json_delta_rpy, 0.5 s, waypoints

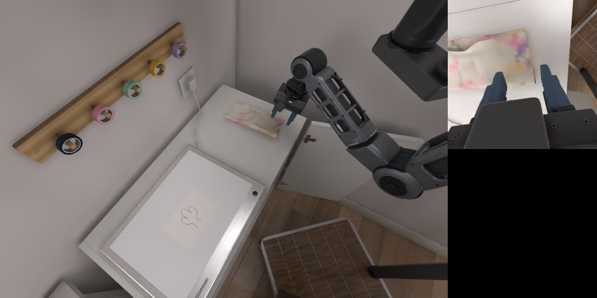R 669 188 871, 8 8 -99, -68 -72 -11, 50. Camera 242 479 1446, 51 -9 -85, -22 -97 -4

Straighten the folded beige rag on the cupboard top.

{"arm": {"position": {"x": -2.0, "y": -5.3, "z": -58.8}, "rotation": {"roll": -5.3, "pitch": 4.7, "yaw": -1.8}}}
